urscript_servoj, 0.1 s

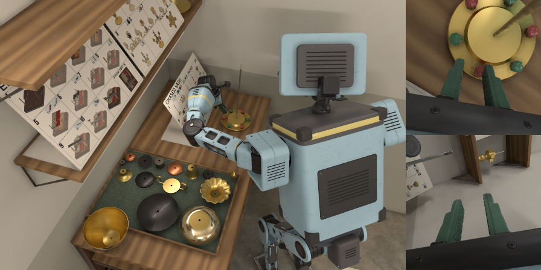R joints 63 26 -33 138 18 -34 -60, 477 -34 341, 62 70 34, -23 -25 94, 29. L joints 102 37 -67 74 97 -89 -70, 595 196 66, -11 -43 -90, -97 25 0, 27. Torso joints 365. Base. Camera -591 700 1274, 64 -21 -74, -32 -95 -1
servoj([1.1001, 0.4471, -0.5687, 2.4112, 0.3118, -0.6014, -1.0416]) # right
rq_move(188) # right
servoj([1.7847, 0.6375, -1.1648, 1.2882, 1.6973, -1.5469, -1.2221]) # left
rq_move(193) # left
set_torso([0.365])
set_base([0.000, 0.000, 0.0000])

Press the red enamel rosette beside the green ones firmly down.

servoj([1.1004, 0.4462, -0.5687, 2.4113, 0.3110, -0.6023, -1.0414]) # right
servoj([1.7514, 0.6931, -1.1481, 1.3786, 1.6821, -1.4833, -1.0745]) # left
set_base([0.000, 0.000, 0.0002])
